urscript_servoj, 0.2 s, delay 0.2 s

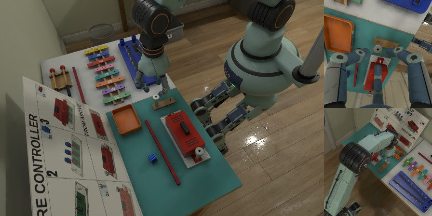R joints -14 17 101 -3 52 -156, 448 110 909, 0 0 -100, -99 15 0, 40, tips 0 -28 146, 24 13 146, -25 14 147. Torso joints 185. Camera 573 555 1420, -19 -56 -81, -94 33 -1
servoj([-0.2407, 0.2900, 1.7702, -0.0607, 0.8994, -2.7146])
rq_move(183)
set_thumb([0.000, -0.028, 0.146])
set_index([0.024, 0.013, 0.146])
set_middle([-0.025, 0.014, 0.147])
set_torso([0.185])

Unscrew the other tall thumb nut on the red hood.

servoj([-0.2540, 0.2950, 1.7652, -0.0640, 0.8999, -2.5684])
set_index([0.024, 0.014, 0.146])
